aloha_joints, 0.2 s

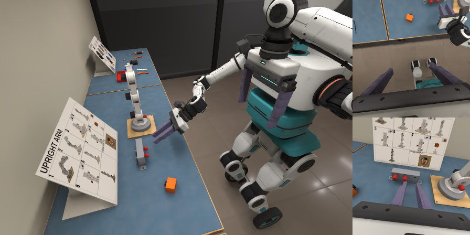R joints 52 22 -66 99 5 -80 68, 632 -85 75, 82 -4 -57, -4 -100 1, 32. L joints 131 42 -90 108 -52 106 -109, 342 171 341, 0 0 -100, 0 -100 0, 128. Torso joints 305. Base. Camera 690 511 654, -21 -76 -62, -96 29 -3
[2.285, 0.741, -1.575, 1.884, -0.906, 1.844, -1.905, 1.00, 0.904, 0.381, -1.149, 1.735, 0.089, -1.399, 1.180, 0.25, 0.305, 0.000, 0.000, 0.000]

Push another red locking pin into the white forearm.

[2.284, 0.741, -1.575, 1.883, -0.906, 1.843, -1.906, 1.00, 0.899, 0.305, -1.177, 1.618, 0.048, -1.346, 1.203, 0.25, 0.305, 0.000, 0.000, 0.000]
